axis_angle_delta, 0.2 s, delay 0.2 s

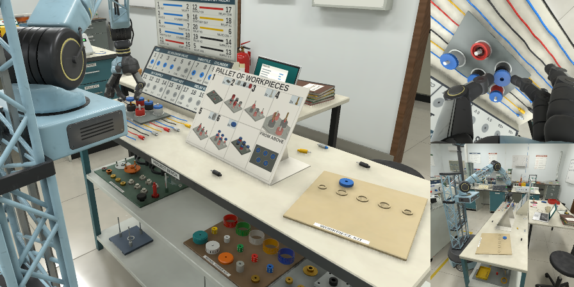R 626 516 86, 2 -4 -100, -56 83 -5, 34, tips 0 -30 176, 30 95 176, 0 27 178, -30 97 176. Base. Camera -310 -841 566, 68 62 -41, 67 -74 -1

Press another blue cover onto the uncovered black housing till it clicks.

position: -0.2 0.0 -0.8; gripper: 1.9; thumb: 0.0 0.5 -0.2; index: 0.0 0.0 0.0; middle: 0.0 -0.9 -0.3; ring: 0.0 0.0 0.0
base: 0.0 0.0 0.0
